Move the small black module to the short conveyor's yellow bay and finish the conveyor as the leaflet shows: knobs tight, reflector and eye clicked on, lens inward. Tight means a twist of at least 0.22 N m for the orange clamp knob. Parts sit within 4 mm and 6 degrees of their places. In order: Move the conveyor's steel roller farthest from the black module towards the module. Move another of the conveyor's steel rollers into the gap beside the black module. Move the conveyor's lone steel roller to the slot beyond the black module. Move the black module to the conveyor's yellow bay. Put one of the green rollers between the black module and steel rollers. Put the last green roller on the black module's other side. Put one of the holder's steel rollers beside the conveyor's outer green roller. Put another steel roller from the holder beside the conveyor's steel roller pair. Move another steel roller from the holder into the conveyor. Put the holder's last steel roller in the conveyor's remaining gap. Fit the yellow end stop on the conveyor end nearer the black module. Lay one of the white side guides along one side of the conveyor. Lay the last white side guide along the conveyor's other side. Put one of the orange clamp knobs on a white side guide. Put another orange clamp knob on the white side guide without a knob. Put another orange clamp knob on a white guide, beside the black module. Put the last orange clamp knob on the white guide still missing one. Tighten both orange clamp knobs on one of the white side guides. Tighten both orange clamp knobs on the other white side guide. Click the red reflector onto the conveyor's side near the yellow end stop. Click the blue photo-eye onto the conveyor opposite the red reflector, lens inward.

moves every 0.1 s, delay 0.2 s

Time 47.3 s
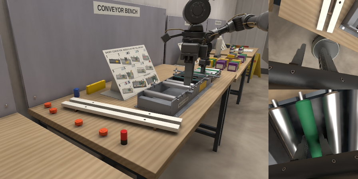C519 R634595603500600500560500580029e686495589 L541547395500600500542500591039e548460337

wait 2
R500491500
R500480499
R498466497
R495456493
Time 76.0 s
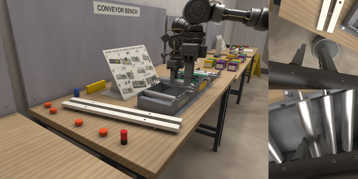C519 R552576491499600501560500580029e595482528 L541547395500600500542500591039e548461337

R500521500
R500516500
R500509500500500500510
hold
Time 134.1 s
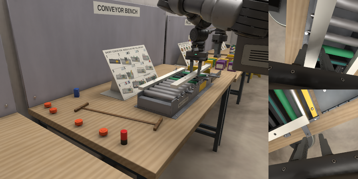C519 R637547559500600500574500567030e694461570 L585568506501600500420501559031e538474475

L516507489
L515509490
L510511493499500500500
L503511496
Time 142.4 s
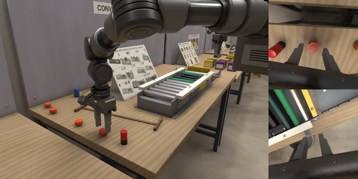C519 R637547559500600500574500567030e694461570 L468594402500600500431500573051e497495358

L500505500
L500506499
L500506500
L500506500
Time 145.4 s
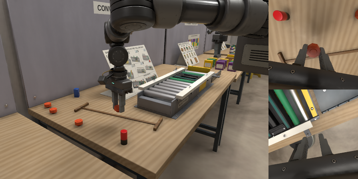C519 R637547559500600500574500567030e694461570 L484581421499600500434500575030e494491365

L556489547500504499500e493485560
L558490545500504499500e497480565
L560489542500504499500e502480568
L561489539500504499500e508484571
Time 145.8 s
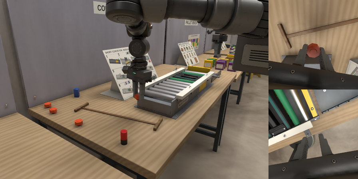C519 R637547559500600500574500567030e694461570 L505577440499600500438500578030e490485387

L563490536500504499500e513488572
L565490533500504499500e519488573
L566490530500503499500
L566489528500503499500
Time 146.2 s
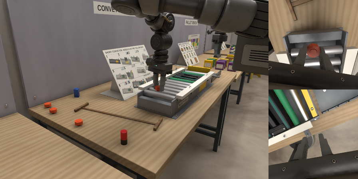C519 R637547559500600500574500567030e694461570 L529572456499600500442500582030e493478415

L565490526500504500500
L560492523500504500500
L547497518
L532501512500501499500e524498529
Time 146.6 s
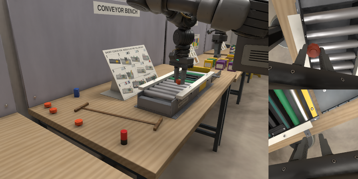C519 R637547559500600500574500567030e694461570 L556568468499600500446500584030e507474445

L517504506
L507504503
L502503501
hold
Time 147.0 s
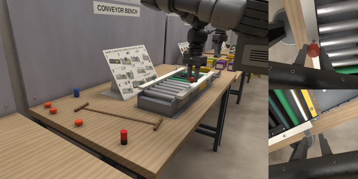C519 R637547559500600500574500567030e694461570 L571568473500600499448500585030e518473459

hold
hold
hold
L495504497
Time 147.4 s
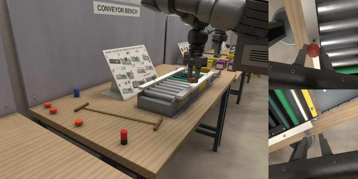C519 R637547559500600500574500567030e694461570 L572569473500600500448500585030e519474460

L492508495
L493511495
L496511497
L498509498
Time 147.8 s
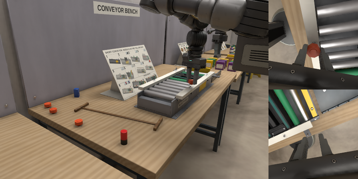C519 R637547559500600500574500567030e694461570 L570571472500600500448500585030e517475459

L500505500
L500503501
hold
hold
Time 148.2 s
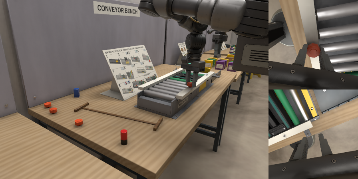C519 R637547559500600500574500567030e694461570 L569574471500600500448500586030e516478459

L500502501500519500500
L500502501500538500500
L500502501500552500500
L500502501500557500500e500501501
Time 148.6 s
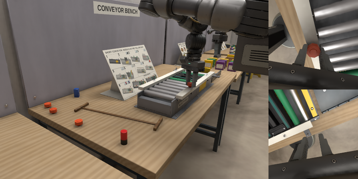C519 R637547559500600500574500567030e694461570 L569574471500600500463500593030e516479459

L500502502500560500500
L500502502500561500500
L500502502500560500500e500502501
L500502502500561500500
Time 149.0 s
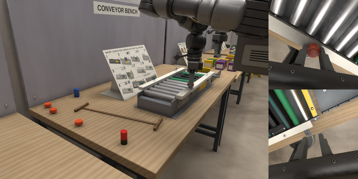C519 R637547559500600500574500567030e694461570 L569574471500600500541500591030e516479459

L500502503500561500500
L501502503499560500500e506492504
L501502503499560500500e506487504
L501502503499561500500
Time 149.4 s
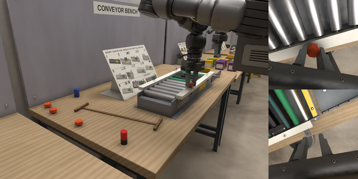C519 R637547558500600500574500567030e694461570 L569574471500600500596500530030e516480458

L501502503499561500500e501500502
L502502503499561500500
L502502503499560500500
L502502503499560500500e500502502
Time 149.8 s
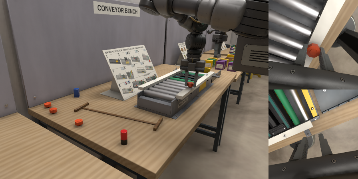C519 R637547559500600500574500567030e694461570 L569574471499600500585500448030e517477459

L502502503499561500500
L503502502499561500500
L503502502499561500500e502502503
L503502502499559500500
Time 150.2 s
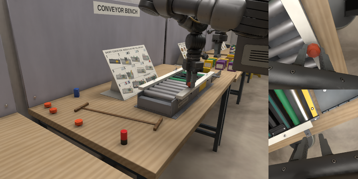C519 R637547559500600500574500567030e694461570 L568574471499600500517500401030e516477459

L503502502499551500500
L503502501499539500500
L503502501499522500500
L502502501499509500500
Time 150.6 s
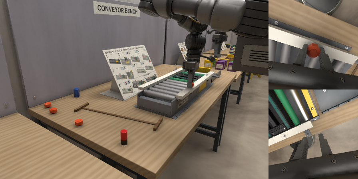C519 R637547559500600500574500567030e694461570 L568574471500600500445500416030e516478459

hold
hold
hold
L500500500500500500500
hold
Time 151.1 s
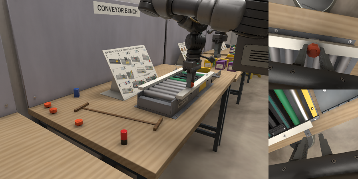C519 R637547559500600500574500567030e694461570 L568574471500600500434500424030e516478458

hold
hold
hold
hold
hold
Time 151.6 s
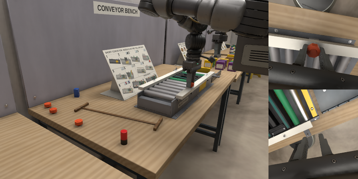C519 R637547559500600500574500567030e695461570 L568574471500600500434500424030e516478458

hold
L500500500500500500514
hold
hold
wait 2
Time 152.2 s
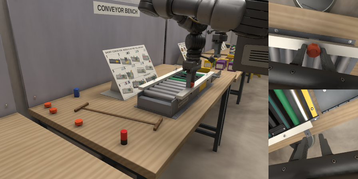C519 R637547559500600500574500567030e694461570 L568574471500600500434500424044e516478458

hold
L500492500
L501485500
L499478499500498500500
L494478497500495500506
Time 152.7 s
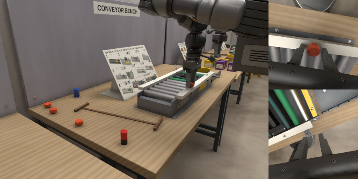C519 R637547559500600500574500567030e694461570 L568572471500600500434500424044e516478458

L481485492500486500500
L468495486500477500500
L457503482500469500500
L453507481500466500500e469506452
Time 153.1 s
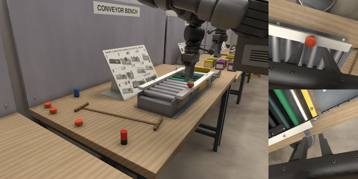C519 R637547559500600500574500567030e694461570 L564565470499600500445500416050e513470453

L453510480500464500500e472507450
L453510480500464500500
L453510480500464500500
L453510480500465500500
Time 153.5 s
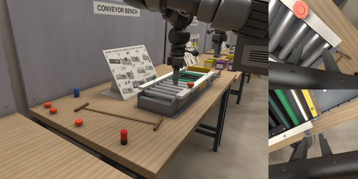C519 R637547559500600500574500567030e695461570 L545568462500600500491500400050e501473434

L452510480500464500500
L452510480500464501500
L453510480500464501500e493507456
L453510481500465501500
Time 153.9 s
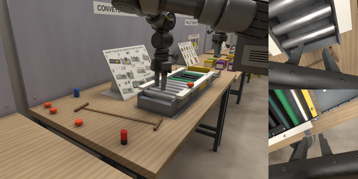C519 R637547559500600500574500567030e695461570 L528571455500600500535500406050e493478412

L453509481500465501500
L453510480500464500500
L453510480500465500500
L452510480500464500500
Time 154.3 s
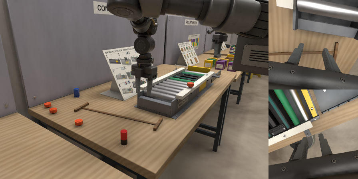C519 R637547559500600500574500567030e695461570 L506576447500600500580500440050e490482395

L453509480500465501500
L453509481500465501500
L453510481500465501500e501506490
L453510481500464501500
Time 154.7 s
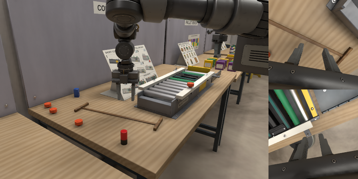C519 R637547559500600500574500567030e695461570 L486580438500600500599500487050e490486384

L452509481500464501500
L452510480500464501500
L453510481500465501500
L454509482500465501500
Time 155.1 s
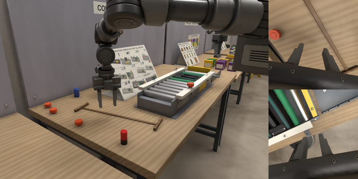C519 R637547559500600500574500567030e695461570 L466584431500600500593500538050e490489381

L455510483500466501500
L458511484500469501500
L468511489500477501500
L479510493500484500500
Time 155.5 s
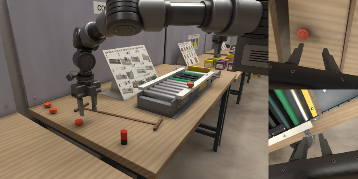C519 R637547559500600500574500567030e695461570 L448588423500600500564500577050e490494385

L489508497500492500500
L496506499500497501500
hold
L500501500
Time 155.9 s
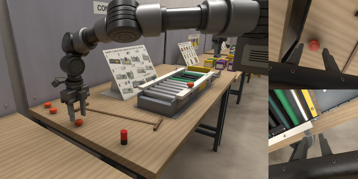C519 R637547559500600500574500567030e694461570 L439592420500600500547500588050e489499392

hold
hold
hold
hold
hold
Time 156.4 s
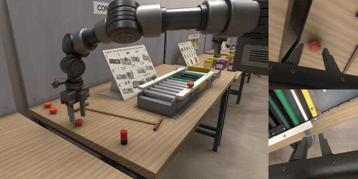C519 R637547559500600500574500567030e694461570 L439593420500600500547500588050e489500392

L500501502
L500503503
L501505503
L501505502
L501505501
L500506501
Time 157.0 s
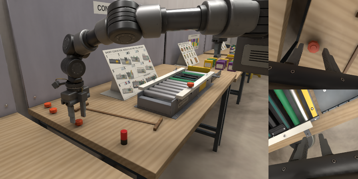C519 R637547559500600500574500567030e694461570 L439594421500600500547500588050e489500393

L500506500
L500506500
L500506500
L500506500
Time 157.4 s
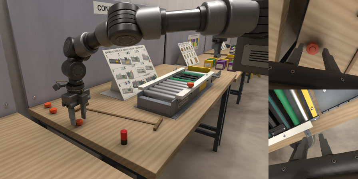C519 R637547559500600500574500567030e694461570 L440596421500600500547500588050e489502394

L500505500
L500504500
hold
hold
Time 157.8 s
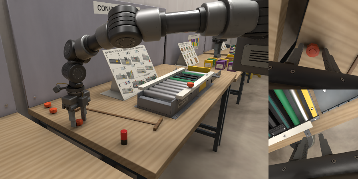C519 R637547559500600500574500567030e694461570 L439599421500600500547500588050e489503395

hold
L501500500500500500460
L501500500500500500460
L500500500500500500460
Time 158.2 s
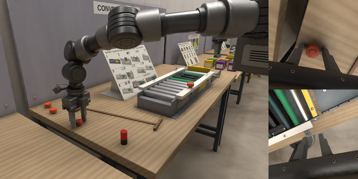C519 R637547559500600500574500567030e694461570 L439599421500600500547500588050e490504395

L500500500500500500465
L500500500
hold
hold
hold
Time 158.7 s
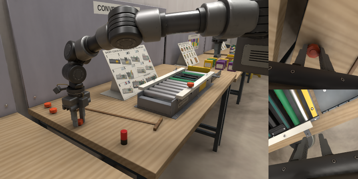C519 R637547559500600500574500567030e694461570 L440599421500600500547500588030e490504395

L500491500
L501481501
L507469506500497500500
L515463514499492500500
L528466527500486500500e500477491
